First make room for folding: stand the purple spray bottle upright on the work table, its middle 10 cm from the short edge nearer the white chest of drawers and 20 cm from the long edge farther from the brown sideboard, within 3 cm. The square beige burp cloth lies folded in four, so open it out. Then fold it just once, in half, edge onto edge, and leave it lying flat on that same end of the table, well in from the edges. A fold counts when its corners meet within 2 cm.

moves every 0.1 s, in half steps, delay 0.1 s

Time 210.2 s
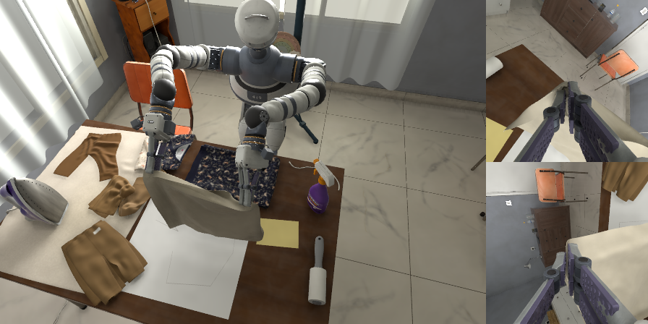C552 R427674379487546412520588543002e425663495 L494687359486555417417447480003e549673452

hold
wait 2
R502498500 L502500500499508488500
R504498500 L504498500498514474500e496504500
R506498499e498506496 L506498501497518468500
Re498506496 L506498499495518468500
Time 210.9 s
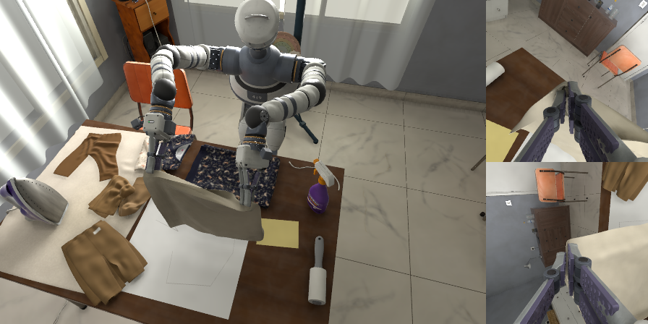C552 R428673379487546412520588543002e425663495 L494687359486555418412455485003e549673452

R502504498 L506502499495518468500
R504496498 L506494499495516468500
R506498499 L508498499497516468500
R506500499 L506498499497518468500
R504500500 L506498499497518468500
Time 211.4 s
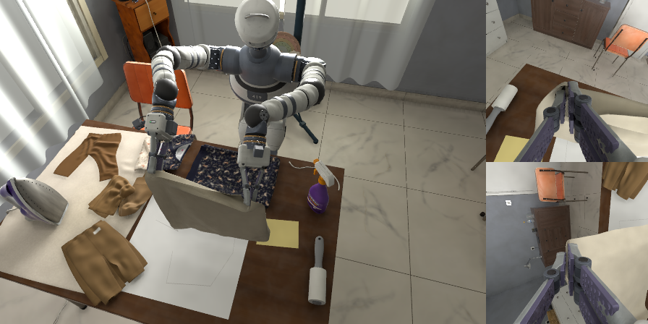C552 R429673378487546412520588543002e425663494 L496687359489556418401483501003e548672452

R504498500 L506498499495516470500
L504498500496510482500
L502500500
hold
hold
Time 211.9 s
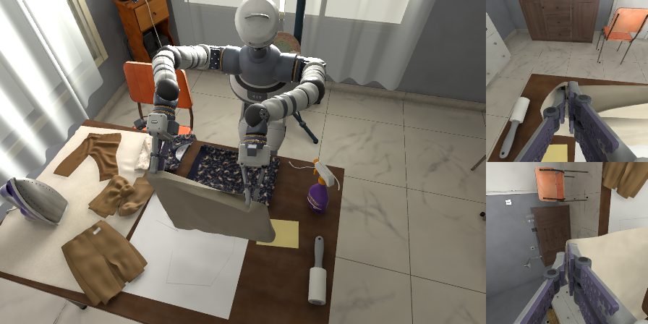C552 R430673378487546412520588543002e426663494 L497686359491556418401502513003e548671453

hold
hold
hold
hold
hold
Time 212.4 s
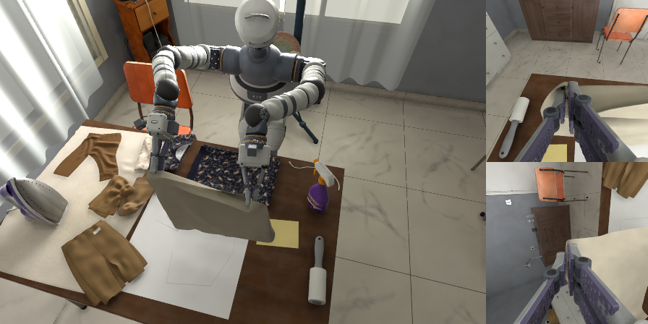C552 R430673378487546412520588543002e426663494 L497686359491556418401502513003e548671453

hold
hold
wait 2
R507512513502502498500 L503520514504500500500
R515526529506502497500 L504540528506500501500
R516530541508500499500 L507550540506498501500e547506490
